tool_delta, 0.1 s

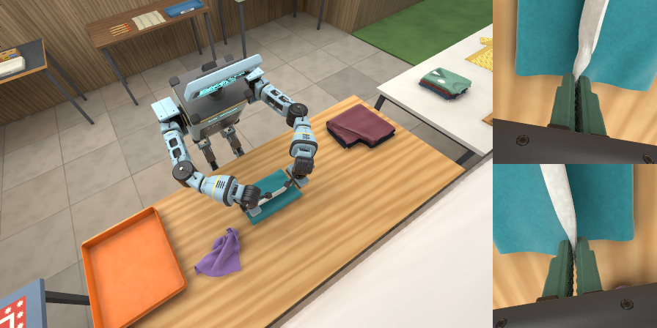R -67 1004 428, -9 98 16, 52 18 -84, 6. L 154 1003 562, -10 98 16, -51 -19 84, 3. Base. Camera 1874, -7 82 56, 100 8 0

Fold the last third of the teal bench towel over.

R501516513501500500501 L500484512499500500497 B500500500
